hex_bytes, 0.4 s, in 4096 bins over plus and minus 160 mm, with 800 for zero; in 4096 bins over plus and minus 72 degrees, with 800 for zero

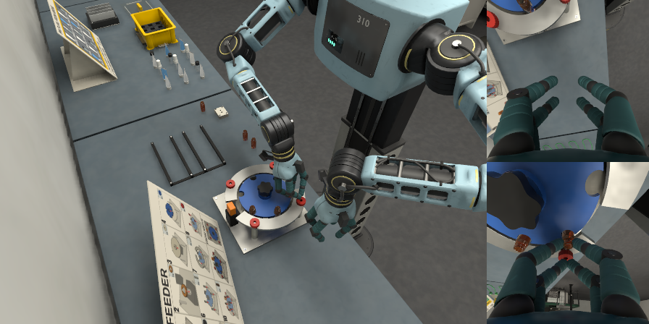R 133 798 571, 27 94 -22, 62 0 78, 9, tips 18 -12 131, 19 13 131, -19 5 131, -19 -7 131. L 189 722 406, 0 100 0, 98 0 21, 28, tips 19 22 131, 19 -22 132, -19 -22 131, -19 22 131. Base. Camera 1753, -1 76 65, 100 2 0

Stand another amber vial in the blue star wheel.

801807804800800800B8F8007558088008B880D8008EF810800731811800800800800800800BEC800800800800800800800800800800800800800800800
